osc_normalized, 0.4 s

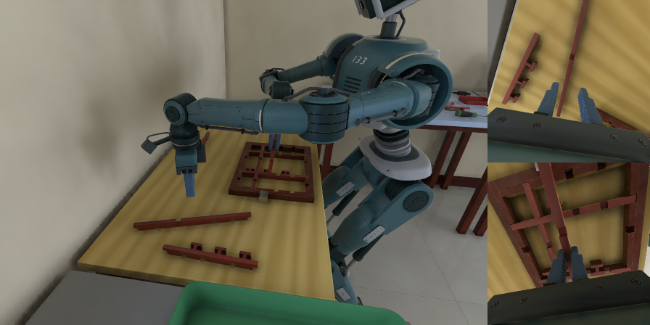R 333 -40 73, 5 0 -100, -98 19 -5, 11. L 589 279 126, 0 0 -100, 11 -99 0, 35. Base. Camera 471 886 548, -3 -86 -50, -100 3 0

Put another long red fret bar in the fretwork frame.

[-0.305, 0.250, -0.028, -0.003, 0.042, -0.003, 1.00, 0.000, 0.000, 0.000, 0.000, 0.000, 0.000, 0.37, 0.000, 0.000, 0.000]
